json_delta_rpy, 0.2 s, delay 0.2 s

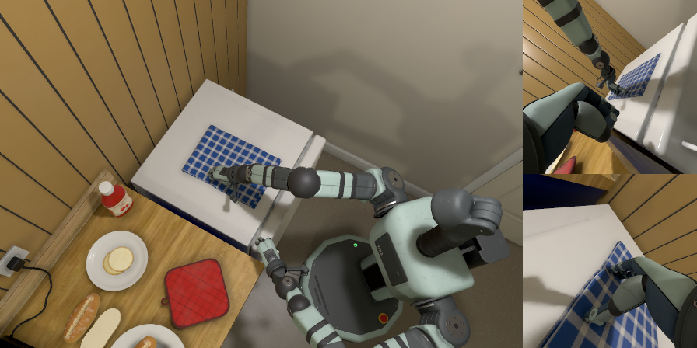R 540 -465 14, 2 -1 -100, 71 -70 2, 81, tips 12 -8 103, 17 83 106, 3 88 105, -11 90 102. L 459 -180 101, 8 -47 -88, -15 87 -47, 0, tips 18 -37 68, 14 -41 105, 5 -37 62, -8 -34 56. Camera 609 90 1417, -15 -36 -92, -96 28 5

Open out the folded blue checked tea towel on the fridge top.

{"right": {"grip": 0.96, "thumb": {"thumb_x": 0.3, "thumb_y": -1.0, "thumb_z": -0.6}, "index": {"index_x": 0.5, "index_y": -0.9, "index_z": -0.1}, "middle": {"middle_x": 0.8, "middle_y": 1.4, "middle_z": -0.6}}}
